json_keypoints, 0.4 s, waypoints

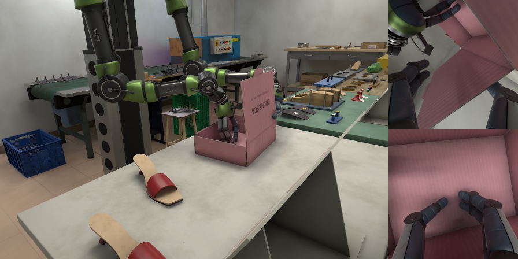R 473 40 823, 38 -18 -91, -9 -98 16, 19, tips 0 -19 146, 12 18 147, -12 18 146. L 559 126 942, 4 -99 -14, 79 12 -60, 91, tips 0 55 145, 12 -53 147, -12 -53 147. Base. Camera 924 -817 1213, -56 76 -34, 81 58 -4
{"right": {"points": [427.4, 61.1, 932.0, 474.5, 58.9, 819.9, 470.9, 20.2, 826.0], "thumb": [0.0, -18.6, 145.6], "index": [11.5, 17.7, 146.6], "middle": [-11.5, 18.2, 146.1]}, "left": {"points": [553.9, 245.1, 958.3, 602.9, 132.9, 908.4, 514.9, 119.8, 974.9], "thumb": [0.0, 55.1, 145.3], "index": [11.5, -53.1, 146.8], "middle": [-11.5, -52.9, 146.9]}, "base": [0.0, 0.0, 0.000]}

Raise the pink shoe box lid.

{"right": {"points": [427.4, 61.7, 920.4, 473.9, 68.2, 805.9, 468.5, 8.6, 816.5], "thumb": [0.0, -40.5, 149.6], "index": [11.5, 18.3, 146.4], "middle": [-11.5, 18.0, 146.2]}, "left": {"points": [544.0, 246.2, 956.2, 587.2, 133.2, 909.8, 507.5, 122.2, 964.6], "thumb": [0.0, 52.3, 145.6], "index": [11.5, -53.8, 146.5], "middle": [-11.5, -53.0, 146.9]}}
